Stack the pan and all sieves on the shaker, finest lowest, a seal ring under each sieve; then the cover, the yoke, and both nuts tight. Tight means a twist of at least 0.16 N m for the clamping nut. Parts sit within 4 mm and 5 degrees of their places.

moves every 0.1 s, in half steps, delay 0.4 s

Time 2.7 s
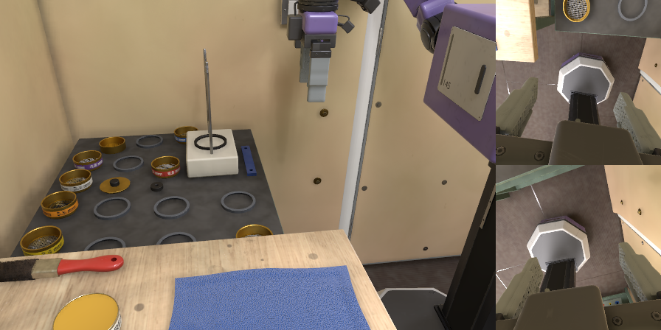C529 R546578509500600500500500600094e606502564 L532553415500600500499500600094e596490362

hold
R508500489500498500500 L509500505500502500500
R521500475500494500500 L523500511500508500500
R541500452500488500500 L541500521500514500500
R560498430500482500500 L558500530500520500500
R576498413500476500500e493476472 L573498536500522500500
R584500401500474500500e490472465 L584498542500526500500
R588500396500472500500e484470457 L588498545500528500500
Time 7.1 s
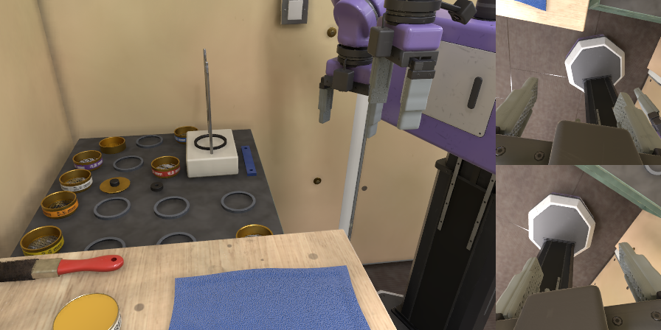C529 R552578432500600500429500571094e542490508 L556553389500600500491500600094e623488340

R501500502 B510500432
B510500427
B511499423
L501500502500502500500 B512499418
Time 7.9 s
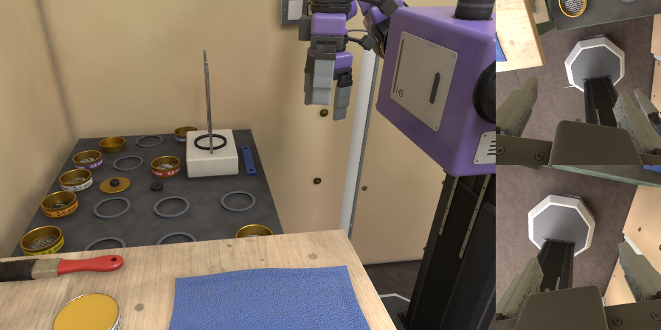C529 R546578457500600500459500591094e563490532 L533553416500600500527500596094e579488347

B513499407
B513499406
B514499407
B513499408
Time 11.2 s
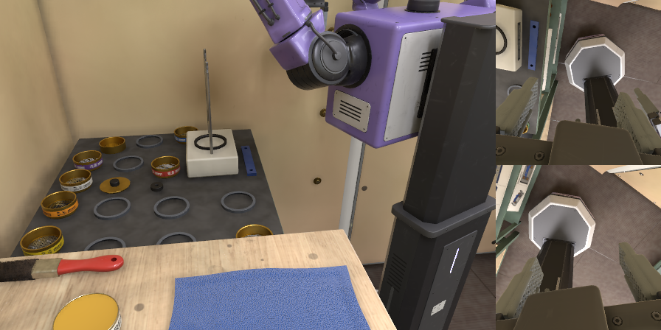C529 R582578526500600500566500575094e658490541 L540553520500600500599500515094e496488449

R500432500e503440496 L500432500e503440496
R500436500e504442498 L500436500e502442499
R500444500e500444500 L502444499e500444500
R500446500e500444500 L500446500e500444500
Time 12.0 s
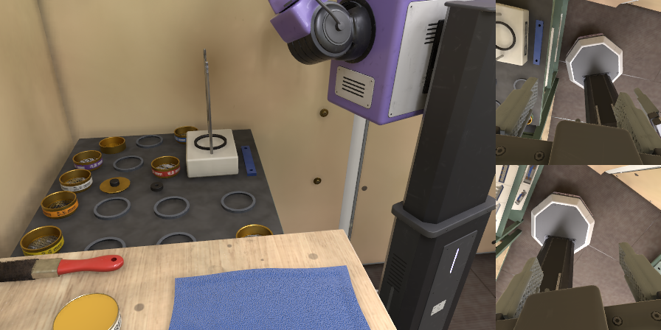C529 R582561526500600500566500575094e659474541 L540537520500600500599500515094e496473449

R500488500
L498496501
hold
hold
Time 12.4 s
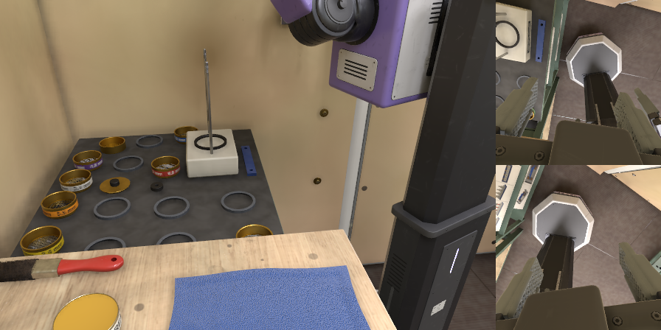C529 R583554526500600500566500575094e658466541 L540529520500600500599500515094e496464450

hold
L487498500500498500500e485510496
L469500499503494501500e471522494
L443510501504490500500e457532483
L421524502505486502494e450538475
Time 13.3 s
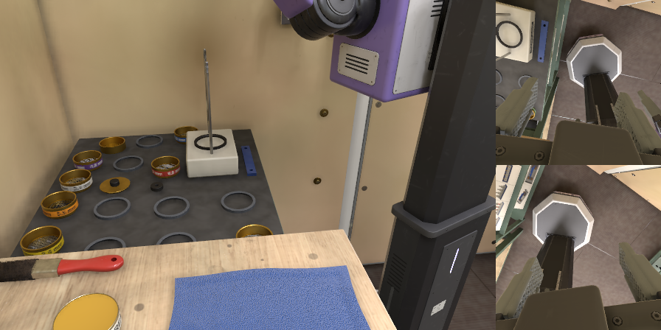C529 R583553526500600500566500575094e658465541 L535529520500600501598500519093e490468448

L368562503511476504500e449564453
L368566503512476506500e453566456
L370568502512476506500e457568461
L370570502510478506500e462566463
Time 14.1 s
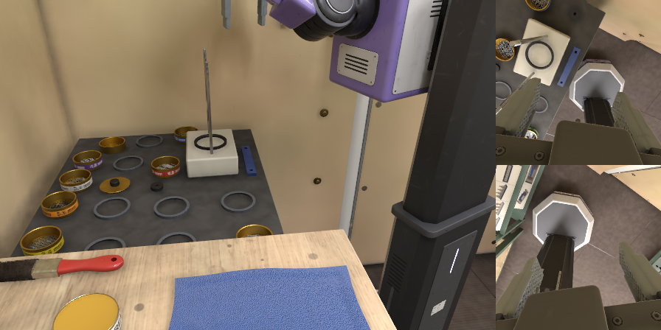C529 R582553526500600500566500575094e658465541 L497547521496599512591499540088e474486434

L376580504511478508500
L376582505511478508500
L379584506511478508500
L379586506511480508500e488538508
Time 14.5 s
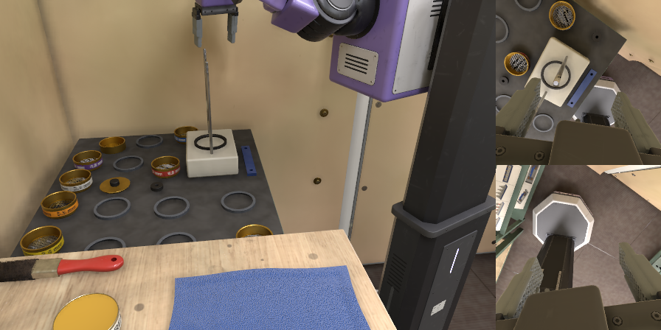C529 R582553526500600500566500575094e658465541 L477559522491598516586499551088e470496430

L381588506511480508500e488538512
L380588504510480511500
L382588503510480511500
L383590505510480511500
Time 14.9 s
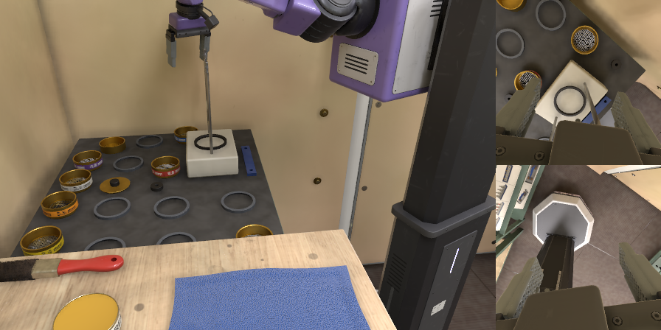C529 R582553526500600500566500575094e658465541 L458572523486597520579499561088e468501430

L385590504510480511500
L385592504510480511500
L385592504510480511500
L387592505510480511500
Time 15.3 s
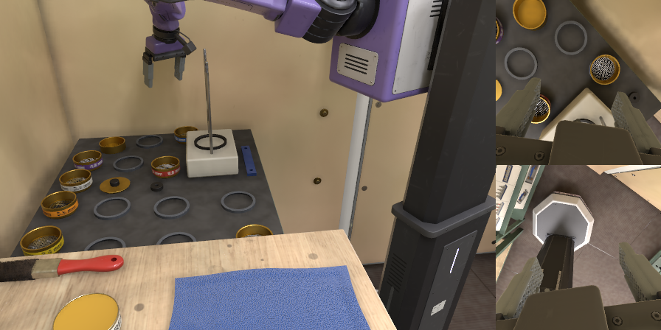C529 R582553526500600500566500575094e658465541 L439586523479595522572500569088e467506434

L389592504510482511500
L393590504510482511500
L402584504507484510500
L414576505507486510500
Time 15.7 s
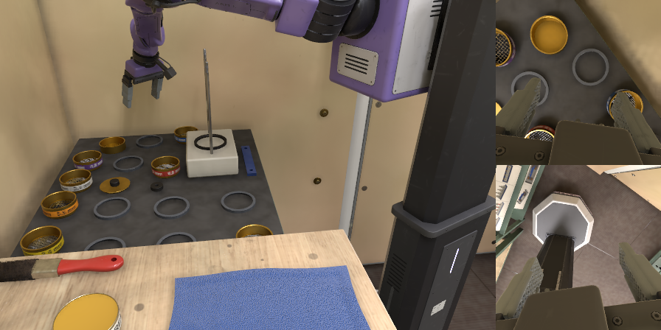C529 R582553526500600500566500575094e658465541 L421601523472593523564500577088e466511444

L436564506506490508500
L458552504505492506500
L478534504
hold
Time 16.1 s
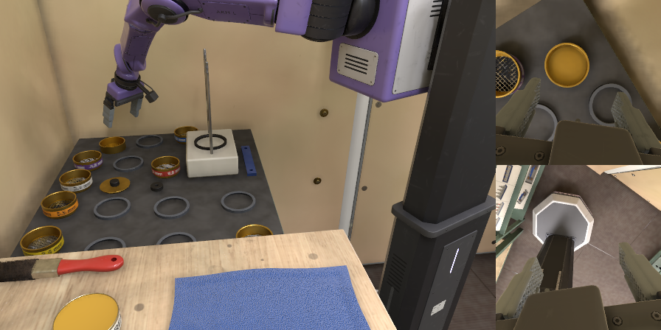C529 R582553526500600500566500575094e658465541 L404615524465591524556500583088e467522455

hold
hold
hold
hold
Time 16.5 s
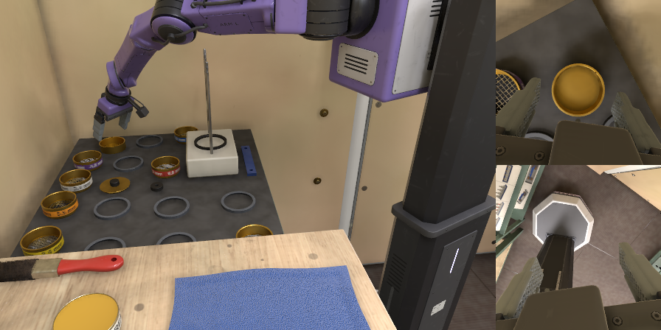C529 R582553526500600500566500575094e658465541 L397623524462589524553500585088e469530460

hold
hold
L501498502
hold
L501498502
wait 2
L498512505
L495524509
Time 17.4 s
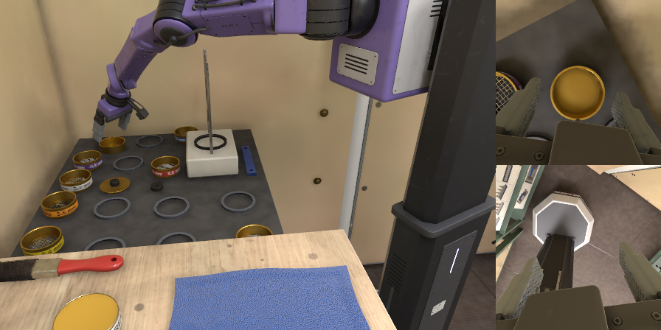C529 R582553526500600500566500575094e658465541 L397624524461589524553500585088e469530461

L495536509
L495540504
L497540504
L498536501
L500526500
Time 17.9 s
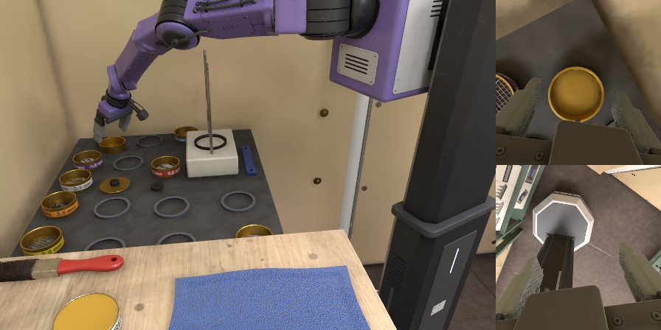C529 R582553526500600500566500575094e658465541 L397626525462589524553500585088e470534463

hold
hold
hold
hold
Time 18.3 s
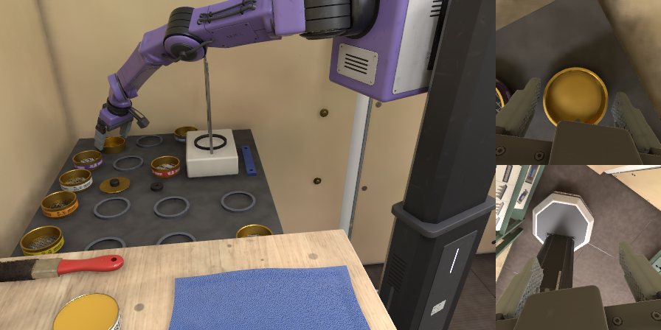C529 R582553526500600500566500575094e658465541 L396632526462589524553500585088e473540466

L500500500498500501478
hold
hold
hold
hold
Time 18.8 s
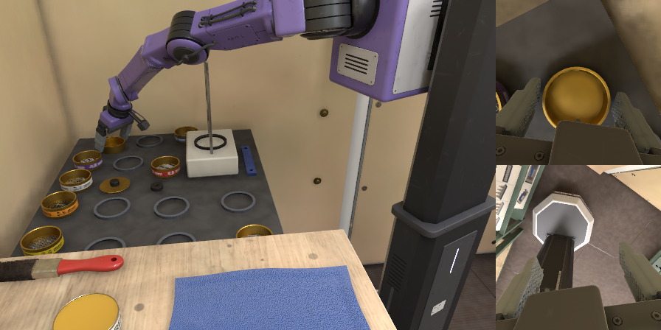C529 R582553526500600500566500575094e658465541 L396633526461589524553500585078e473541466

hold
hold
hold
L501500497
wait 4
L507484497499498498500
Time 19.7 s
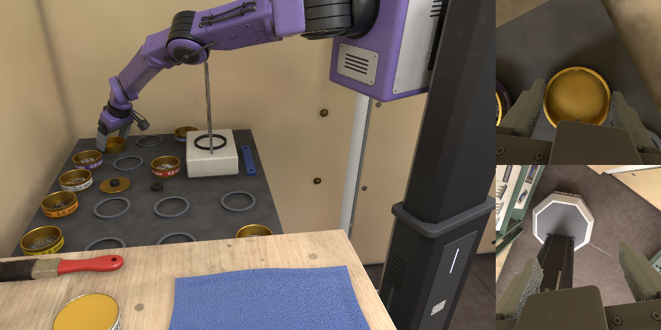C529 R582553526500600500566500575094e658465541 L396633526461589524553500585077e473541466

L518466491498496496500e476448469
L539448484498492496500
L562438473497486493500
L584434462496482491500
L599430453494478487500
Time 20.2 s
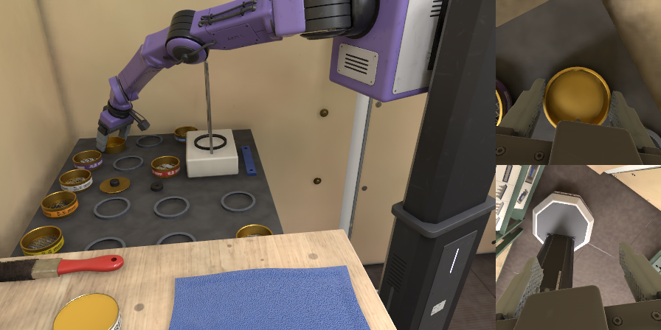C529 R582553526500600500566500575094e658465541 L397632525461589523552500585077e472538465

L611430450494474487500
L617432449493472486500e496412427
L620434450495472485500
L620436450496472486500
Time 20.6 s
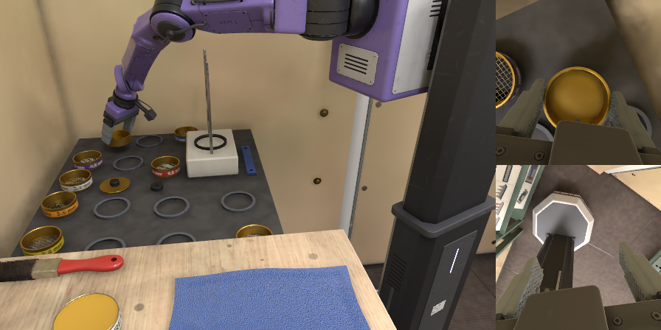C529 R582553526500600500566500575094e658465541 L406623521463591519546500589077e467520456

L624438453496472486500
L626442453495472489500
L629448459496472491500e512460450
L631456462497472495500e513464463
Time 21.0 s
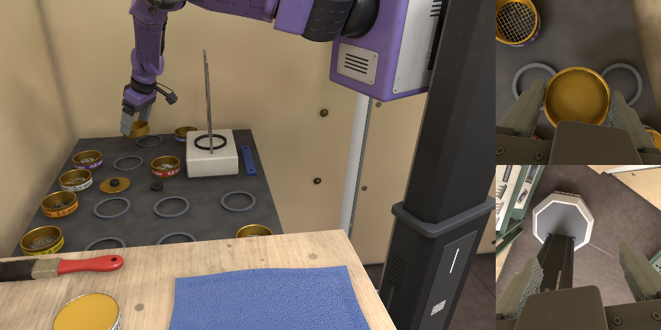C529 R582553526500600500566500575094e658465541 L424612513467594512533499594077e467507444

L627470469497474499500e513466485
L621484476500478504500e513462509
L605500483498482510500e512466539
L590514493500486513500
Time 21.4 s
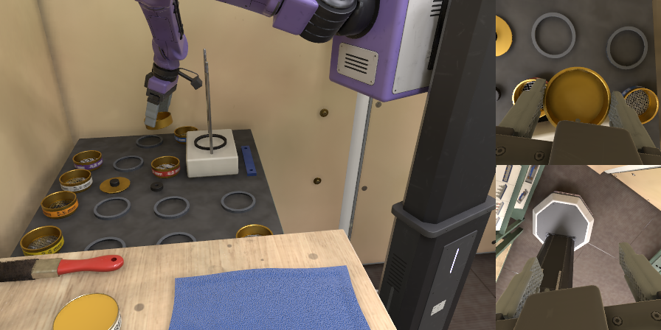C529 R582553526500600500566500575094e658465541 L444603506471596506518499598077e468500435

L576530497499490516500
L564538500501494517500
L555546498501498517500
L544548499502502514500
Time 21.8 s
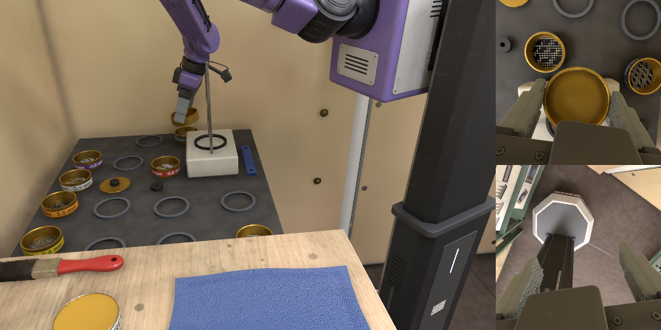C529 R582553526500600500566500575094e658465541 L462601502468595502506500600077e470495439

L532548498501502511500
L521542499502502508500e499528545
L511530499
hold
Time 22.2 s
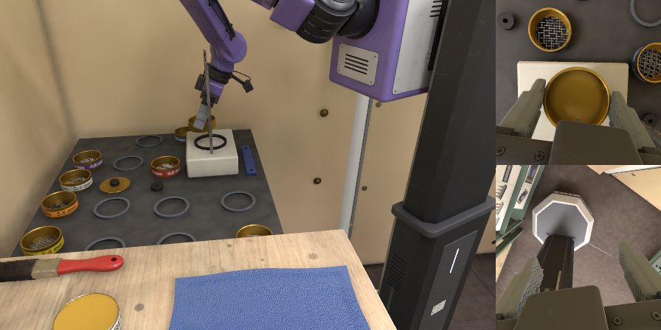C529 R582553526500600500566500575094e658465541 L472607502459591501502500600077e472494453

hold
hold
hold
L500500500
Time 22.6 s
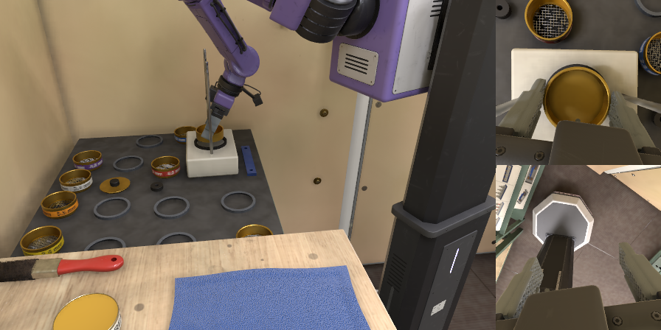C529 R582553526500600500566500575094e658465541 L476613502455589502503500600077e472498459

L498502501
L498506501
L499508503
L499510503
L501510502
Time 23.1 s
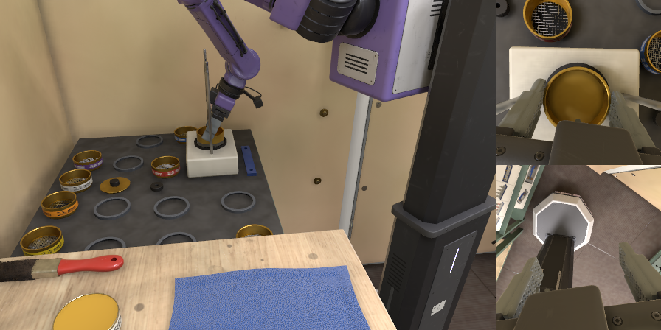C529 R582553526500600500566500575094e658465541 L476614502455589502504500600077e472498459

L500510500
L500510500
L499510498
hold
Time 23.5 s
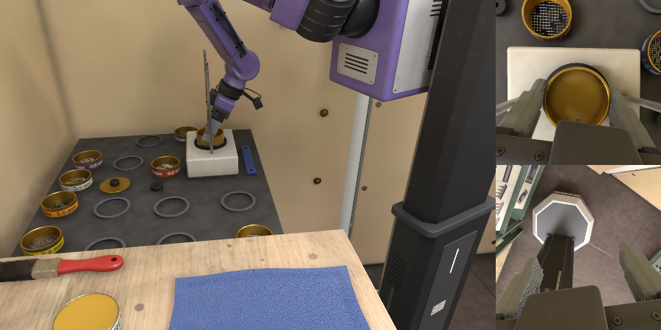C529 R582553526500600500566500575094e658465541 L475615502455589502504500600077e472499460

L500504500
hold
L500502500500500500510
L500500500500500500509
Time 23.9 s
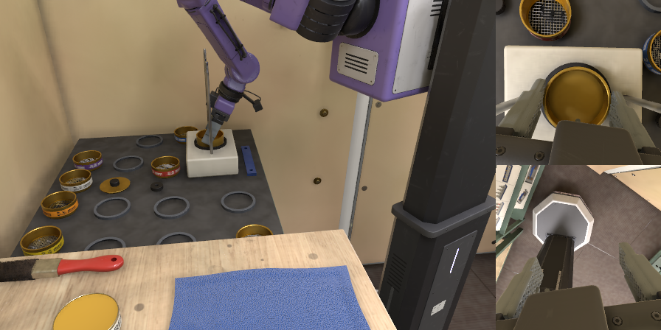C529 R582553526500600500566500575094e658465541 L475617502455589502504500600077e472500461

hold
hold
hold
hold
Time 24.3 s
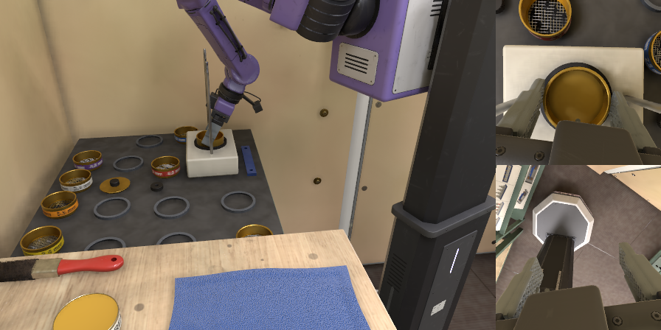C529 R582553526500600500566500575094e658465541 L475617502455589502504500600086e472500461

L504494500
L509488500499500498500
L519482502498502496500
L529482502498504496500
L544482499499506494500
L556484496500510491500
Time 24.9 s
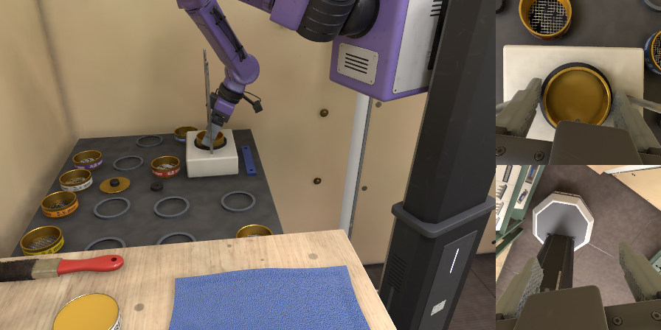C529 R582553526500600500566500575094e658465541 L476617502455589502504500600086e472500461

L561488489498514487500
L560496476498520486460e492500473
L550504456496526482460e485506450
L537508434495536480460
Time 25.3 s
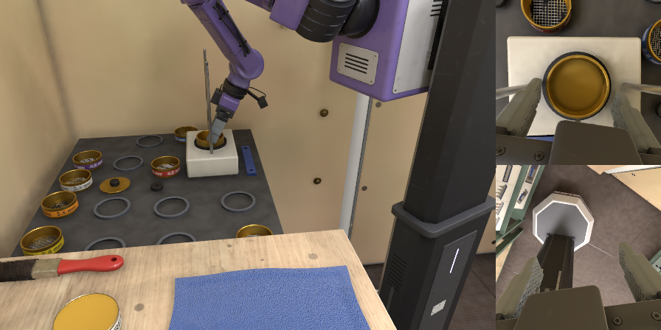C529 R582553526500600500566500575094e658465541 L481614502458591503506500600086e473498461

L518512407495550480479
L501514389493562481500
L479514386494568483500e507468366
L459512395492570484500
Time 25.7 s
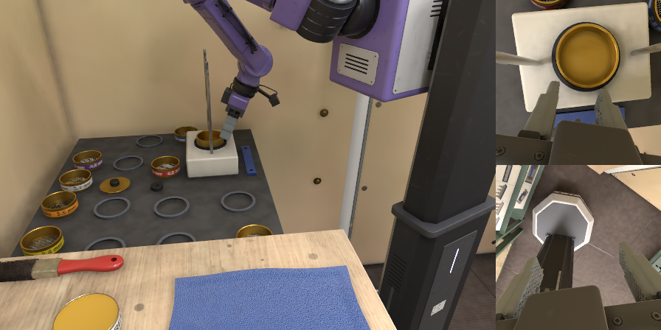C529 R583553526500600500566500575094e658465541 L490614497466594506519501598030e471498454

L436508415491572486500
L413504437488574488500
L389500462486578489500
L371498486484582490500
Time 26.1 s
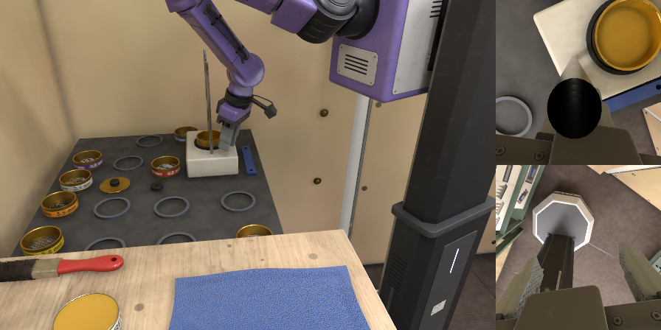C529 R582553526500600500566500575094e658465541 L488616480480597513552500585024e471494433

L363500514485584492500e557474703
L366502539485584492500
L372510556484582494500e541554675
L377516563485580496500e533580648
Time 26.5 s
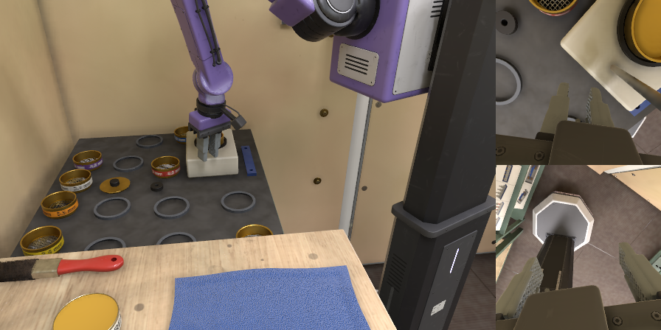C529 R582553526500600500566500575094e658465541 L472617471491599512582500557024e478481444

L381522567488576499500e524598621
L385528570491572500500e517608596
L396530569494566501500e508606569
L406528564494558501500e500602547
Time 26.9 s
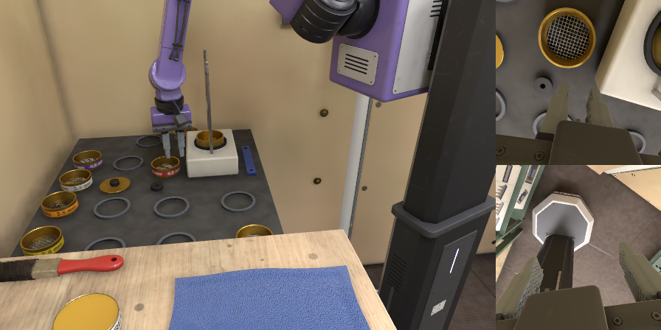C529 R582553526500600500566500575094e658465541 L451618478499600506599500515024e485486474

L427526552496546502500e497588530
L445522537498532501500e499574521
L468516522501518502500
hold
